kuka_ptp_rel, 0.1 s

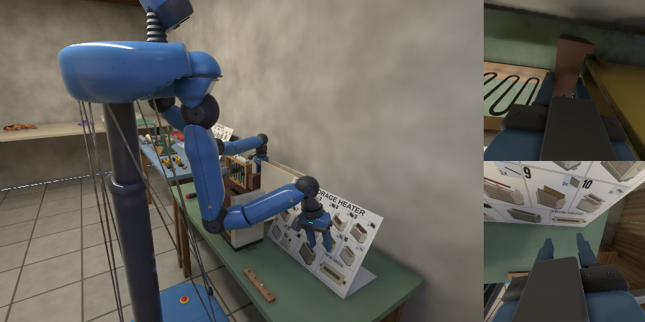R joints 34 0 120 0 -103 -52, 409 -437 156, 24 -16 -96, 28 -93 23, 47. L joints 6 40 56 0 -96 -8, 658 272 119, 0 0 -100, -5 -100 0, 40. Torso joints 664. Base. Camera -202 -923 708, 49 81 -32, 86 -52 0

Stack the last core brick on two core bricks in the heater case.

R: GRIP(46.8)
L: PTP_REL {A1 0.01, A2 0.09, A3 0.06, A4 0.00, A5 -0.15, A6 -0.01}
L: GRIP(29.9)
